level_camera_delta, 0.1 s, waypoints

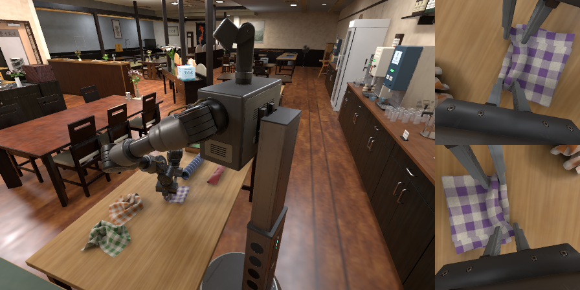R -278 817 1063, -15 96 -25, -99 -15 5, 25. L -278 816 961, -12 95 30, 99 14 -5, 22. Base. Camera 841, 0 45 89, 100 0 0

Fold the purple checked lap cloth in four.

R487499501500500501490 L486497500500500500503 B500500500
